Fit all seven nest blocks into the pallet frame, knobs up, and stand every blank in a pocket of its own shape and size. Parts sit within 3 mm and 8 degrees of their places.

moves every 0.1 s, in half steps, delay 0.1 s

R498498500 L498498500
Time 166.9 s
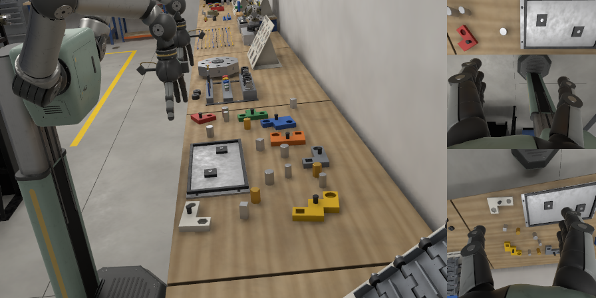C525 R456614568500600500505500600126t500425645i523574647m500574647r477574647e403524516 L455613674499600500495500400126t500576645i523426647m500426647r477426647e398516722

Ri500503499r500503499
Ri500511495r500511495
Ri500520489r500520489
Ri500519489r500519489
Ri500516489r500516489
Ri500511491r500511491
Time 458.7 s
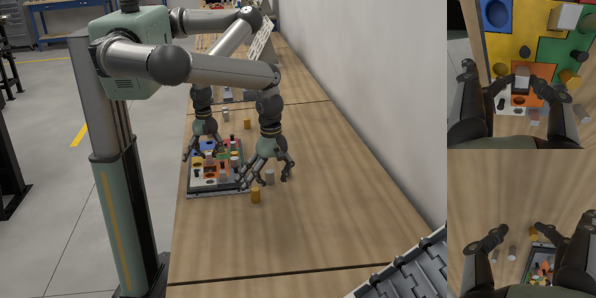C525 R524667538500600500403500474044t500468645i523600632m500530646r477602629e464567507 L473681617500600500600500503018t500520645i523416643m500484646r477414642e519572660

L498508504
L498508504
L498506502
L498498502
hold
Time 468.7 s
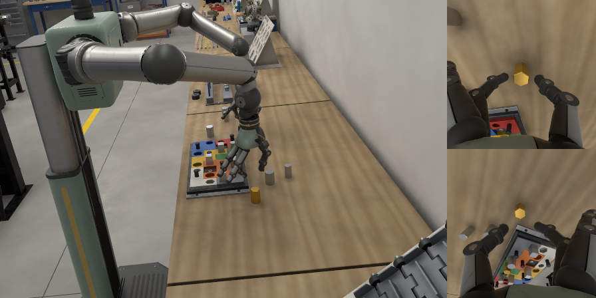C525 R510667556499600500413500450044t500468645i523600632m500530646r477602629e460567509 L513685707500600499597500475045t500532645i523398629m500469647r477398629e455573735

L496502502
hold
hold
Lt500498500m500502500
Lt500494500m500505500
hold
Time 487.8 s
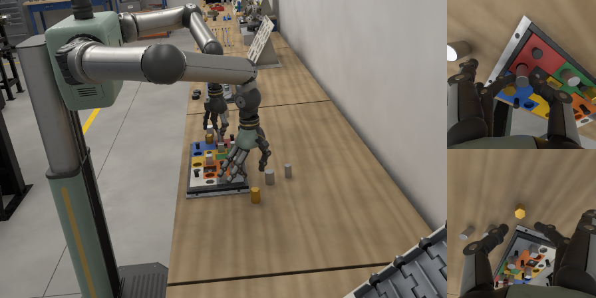C525 R510667555499600500413500450044t500468645i523600632m500530646r477602629e460567509 L483677663500600499553499415017t500520644i523422645m500485646r477422645e462573725

L498504502
L498504502
L498506502
L498508500
Re502502504 L496508500e505500492
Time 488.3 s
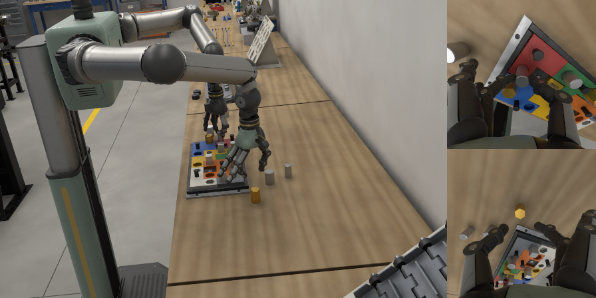C525 R510667555499600500413500450044t500468645i523600632m500530646r477602629e460567509 L483679663500600499553499415017t500520644i523422645m500485646r477422645e462574725

L496506500
L496506500
L496506500
L496508502
hold
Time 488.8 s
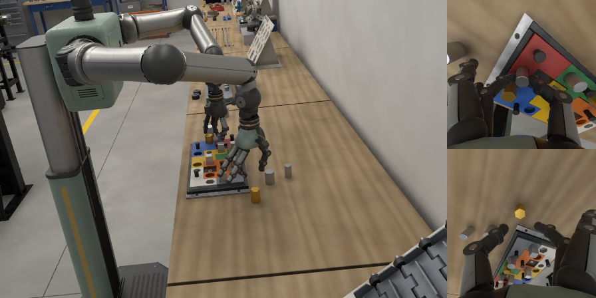C525 R510667555499600500413500450044t500468645i523600632m500530646r477602629e460567509 L483682663500600499553499415017t500520644i523422645m500485646r477422645e462575725

L498498500
hold
L498498502
hold
hold
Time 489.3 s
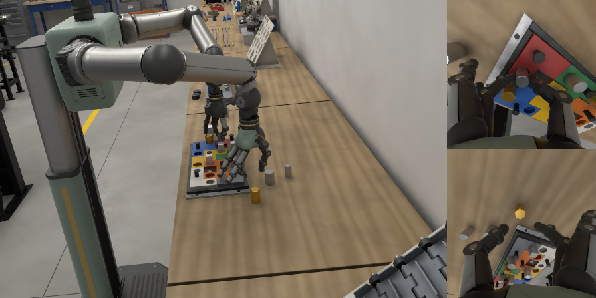C525 R510667555499600500413500450044t500468645i523600632m500530646r477602629e460567509 L483682663500600499553500415017t500520644i523422645m500485646r477422645e462575725

hold
L498500500t500486495m500520492
Lt500495499m500507498
Lt500501500m500500501
Lm500499500
Lt500501499
Lm500500499
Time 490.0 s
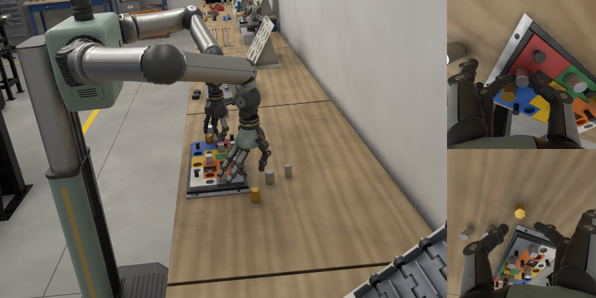C525 R510667555499600500413500450044t500468645i523600632m500530646r477602629e460567509 L483682663500600499553499415022t500522644i523422645m500482647r477422645e462575725

Lt500503500m500498500
Lt500507500i500492496m500491499r500492496
Lt500511501i500486492m500488500r500486492
Lt500512500i500485491m500487500r500486492
Lt500507500i500487491r500487491
Li500489492m500496500r500488491
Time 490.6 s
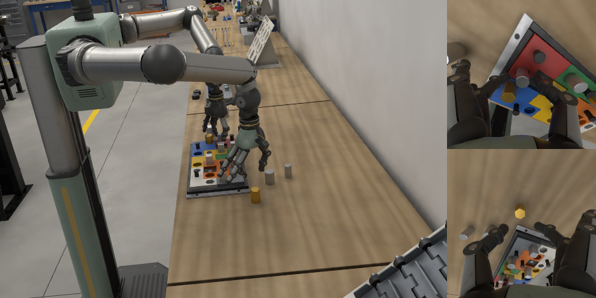C525 R510667555499600500413500450044t500468645i523600632m500530646r477602629e460567509 L483682663500600499553499415045t500532645i523408637m500470646r477408638e462575725

Li500492494
Li500495496
L496496502r500498498
L498488500
L498476502r500499499
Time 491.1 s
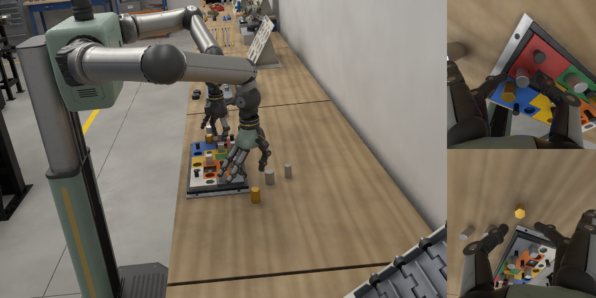C525 R510667555499600500413500450044t500468645i523600632m500530646r477602629e460567509 L483681663500600499553500415049t500534645i523398630m500468646r477398630e462574725

L495456508
L490442521
L480454548
L472476575
L467490585
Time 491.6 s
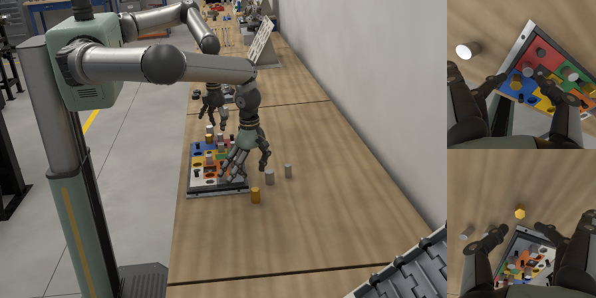C525 R510667555499600500413500450044t500468645i523600632m500530646r477602629e460567509 L480671670500600499553499415049t500534645i523398630m500468646r477398629e455568735

L466496587502500502500
L466504589e439498562
L469512583e439504556
L479532558e461516536
L489550531
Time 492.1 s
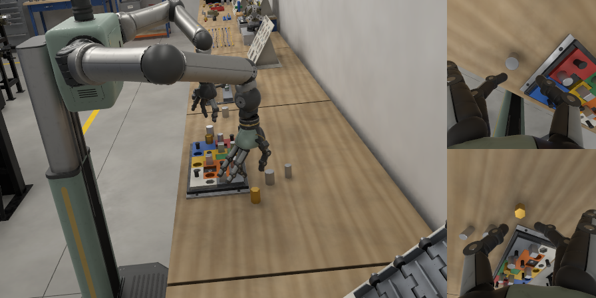C525 R510667556499600500413500450044t500468645i523600632m500530646r477602629e460567509 L472672693499600500553500415049t500534645i523398630m500468646r477398629e439570751

L497548510
L498534500
L500512496
hold
hold
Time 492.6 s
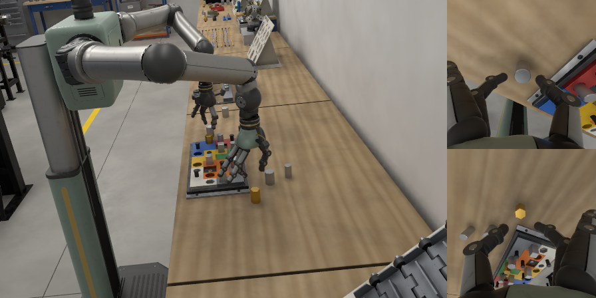C525 R510667556499600500413499450044t500468645i523600632m500530646r477602629e460567510 L472681695499600500553501415049t500534645i523398630m500468646r477398629e440573751

hold
hold
hold
L500500498
hold
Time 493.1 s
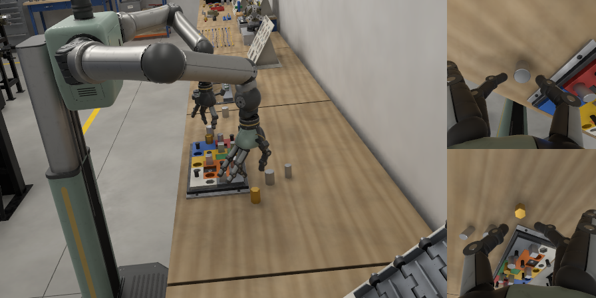C525 R510667556499600500413500450044t500468645i523600632m500530646r477602629e460567510 L472681695499600500553501415049t500534645i523398630m500468646r477398629e440573751

hold
hold
L498502498
L498506498500500498500
L496510498
L494514501
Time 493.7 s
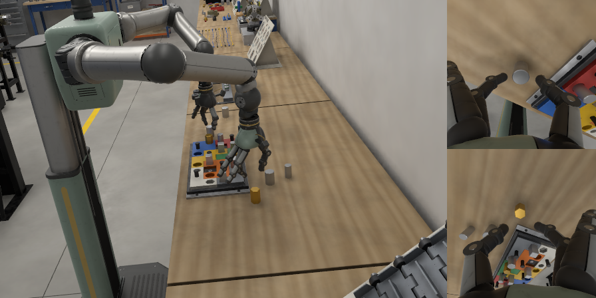C525 R510667556499600500413500450044t500468645i523600632m500530646r477602629e460567510 L472683695500600500553500415049t500534645i523398630m500468646r477398629e440574750

L496514500
L498510500
L498506500
hold
L498500500
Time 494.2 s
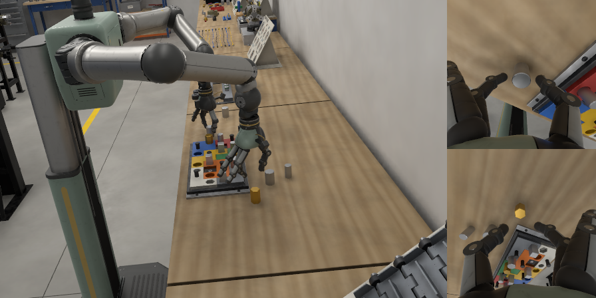C525 R510667556499600500413500450044t500468645i523600632m500530646r477602629e460567510 L471685695500600500553500415049t500534645i523398630m500468646r477398629e440576750

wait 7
Lt500497500m500503500
Lt500496500m500504500
Lt500495500m500504500
Lt500496500m500504500
Lt500495500m500504500
Lm500504500
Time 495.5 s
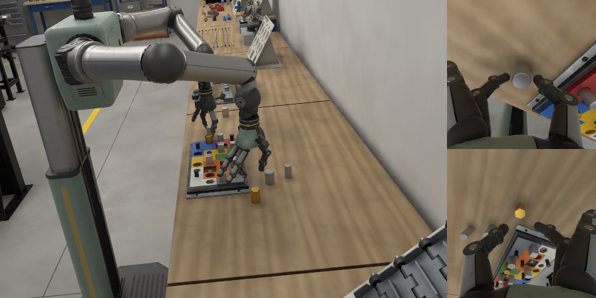C525 R510667556499600500413500450044t500468645i523600632m500530646r477602629e460567510 L471685695500600500553500415038t500529645i523398630m500473646r477398629e441576750

Lt500496500m500504500
Lt500496500m500504500
Lt500496500m500504500
Lt500496500m500504500
Lt500501500m500500501
Lt500493498i500501501m500511497r500502502
Lt500485495i500504503m500523491r500506505
Lt500479492i500507506m500531485r500506505
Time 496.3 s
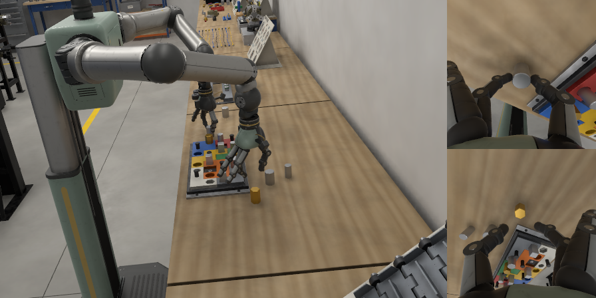C525 R510667556499600500413500450044t500468645i523600632m500530646r477602629e460567510 L471685695500600500553500415027t500524645i523398630m500479647r477398630e441576750

L498498500i500506505r500506505
Lt500479492i500506505m500531486r500506505
Li500507505r500507505
Lr500507505
hold
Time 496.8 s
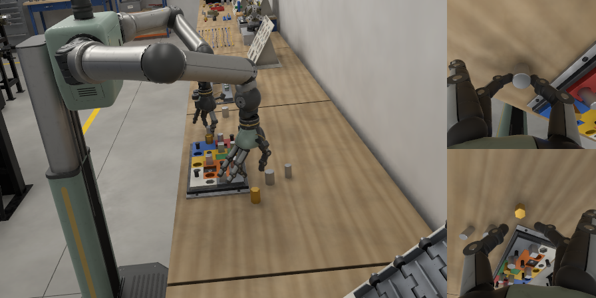C525 R510667556499600500413500450044t500468645i523600632m500530646r477602629e460567510 L471686695500600500553500415025t500522644i523409638m500479646r477409638e440576750

L498496500i500504502r500505503
L498494500
L498488498i500505503
L498480498i500505503r500503501
L498472498
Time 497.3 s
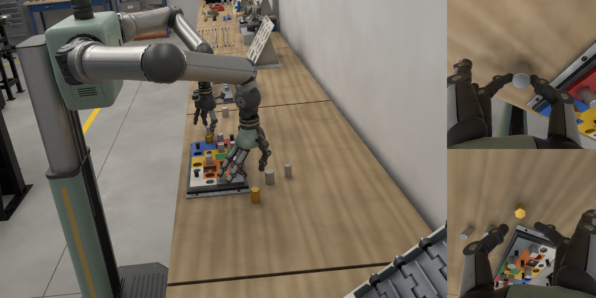C525 R510667556499600500413500450044t500468645i523600632m500530646r477602629e460567510 L471684695500600500553500415025t500522644i523416642m500479646r477415642e440575750

L500464498t500480492r500503502
L500456500r500505502
L498450502
L496446498i500501500r500502501
L495440488r500501501e500468498
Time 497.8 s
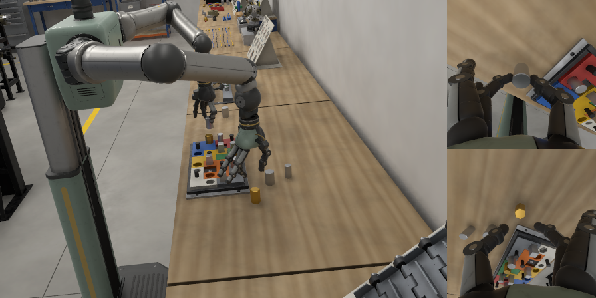C525 R510667556499600500413500450044t500468645i523600632m500530646r477602629e460567510 L471672695500600500553500415025t500522644i523418644m500479646r477421645e438570752

L493450468e517470484
L493470446i500503501m500531485r500501500e537482469
L494488434e549492460
L494496430e554496451
L492498430e552498449
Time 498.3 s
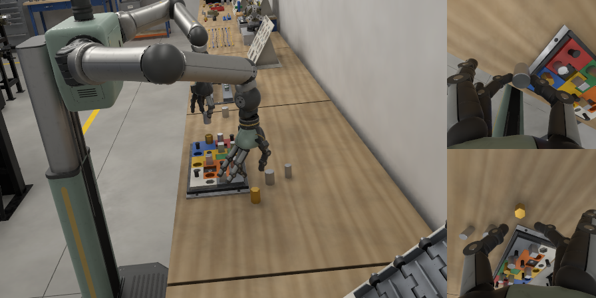C525 R510667555499600500413500450044t500468645i523600632m500530646r477602629e460567510 L470666681500600500553500415025t500522644i523421645m500479646r477422645e447565744

L488498431498500500500e548500448
L486496433e543500446
L488492435
L488492433
L488494433e538482434
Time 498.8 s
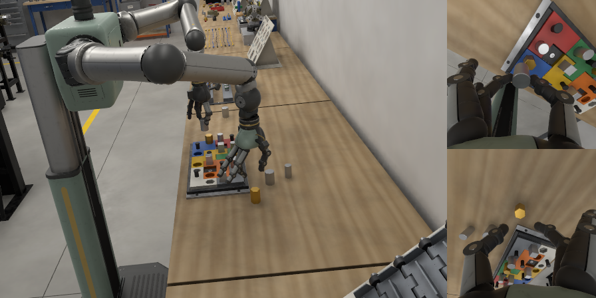C525 R510667555499600500413500450044t500468645i523600632m500530646r477602629e460567509 L468665663500600500553500415025t500522644i523421645m500479646r477422645e459565729

L488496433e538474426
L490498435e532488431
L488500433e530500433
L486498435
L488494435
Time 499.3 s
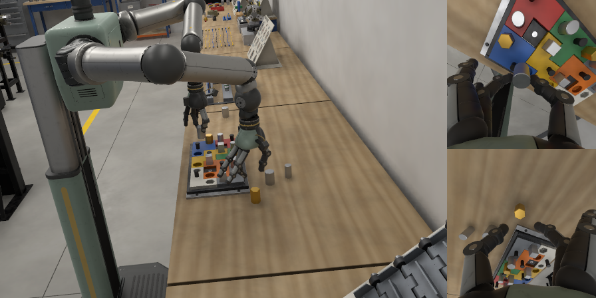C525 R510667555500600500413500450044t500468645i523600632m500530646r477602629e460567510 L465665644500600500553500415025t500522644i523421645m500479646r477422645e468562710

L488498435
L488498435
L486498433
L488498437
L488500437
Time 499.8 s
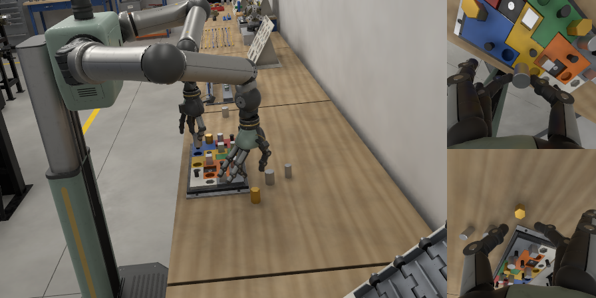C525 R510667555499600500413500450044t500468645i523600632m500530646r477602629e460567510 L463665626500600500553500415025t500522644i523421645m500479646r477422645e472564692

L489508447
L491524463
L494532478
L497534492
L498530498
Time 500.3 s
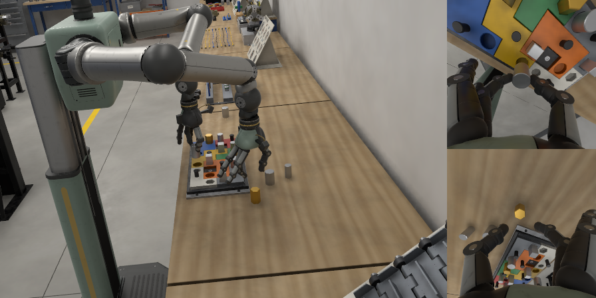C525 R510667555499600500413500450044t500468645i523600632m500530646r477602629e460567510 L461672616500600500553500415025t500522644i523421645m500479646r477422645e473570681

L496522500
L496514502e500506496
L496508502e500502498
L498504504e500502502
hold
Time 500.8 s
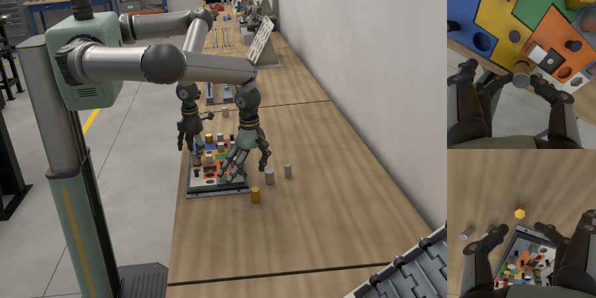C525 R510667555499600500413500450044t500468645i523600632m500530646r477602629e460567510 L461677616500600500553500415025t500522644i523421645m500479646r477422645e473572680

L498496502
hold
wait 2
L500498500
L500500500
L498502500
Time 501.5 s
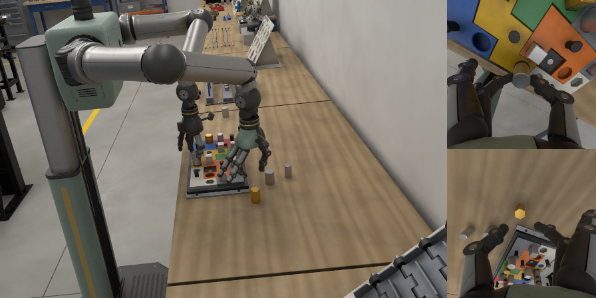C525 R510667555499600500413500450044t500468645i523600632m500530646r477602629e460567510 L461677616500600499553500415025t500522644i523421645m500479646r477422645e474572680

L496502500
L496504502
L498506502
L500506502
L498506502
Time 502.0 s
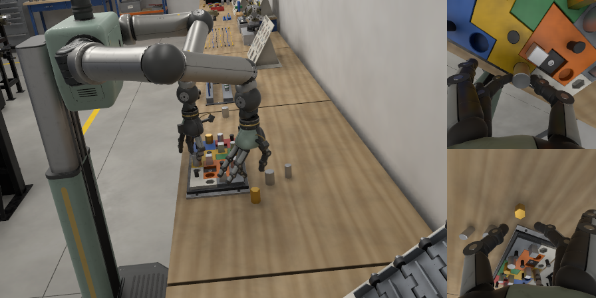C525 R510667555499600500413500450044t500468645i523600632m500530646r477602629e460567510 L462679616500600499553500415025t500522644i523421645m500479646r477422645e474574680

L496506502
L496504502
L496504502
L496502502
L498500502
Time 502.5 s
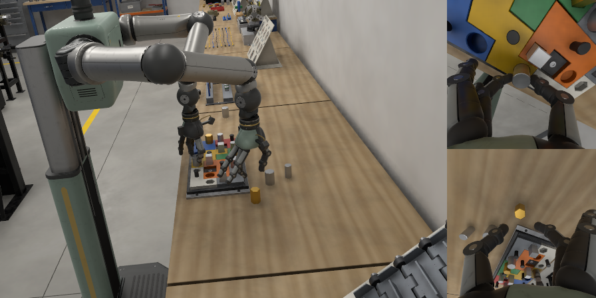C525 R510667555499600500413500450044t500468645i523600632m500530646r477602629e460567510 L461681616500600499553500415025t500522644i523421645m500479646r477422645e474575680

hold
hold
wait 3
L498498504
hold
hold
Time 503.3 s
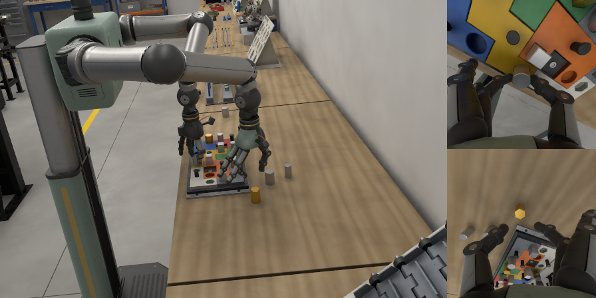C525 R510667555499600500413500450044t500468645i523600632m500530646r477602629e460567510 L461681616500600499553500415025t500522644i523421645m500479646r477422645e474575680

L496500502t500485495m500524490r500501500
Lt500495499m500509498r500501500
Lt500501500m500500501r500499500
Lm500499500r500499500
hold
L498500502t500500499m500499499
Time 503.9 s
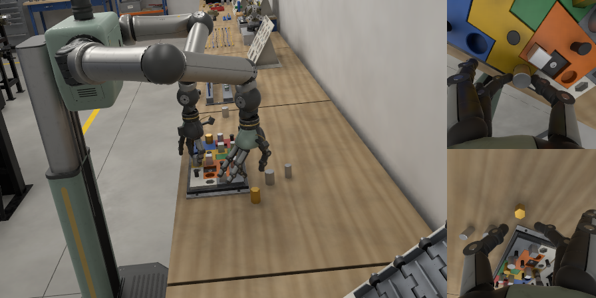C525 R510667555499600500413500450044t500468645i523600632m500530646r477602629e460567510 L461682616500600499553500415030t500525645i523421645m500477646r477421645e474575680

Lt500502500m500497500
Lt500507500i500492496m500492500r500492496
Lt500511500i500486492m500490500r500486492
Lt500509500i500486492m500493500r500484491
Lt500505500i500487491r500487491
Lt500501500i500489492r500490492
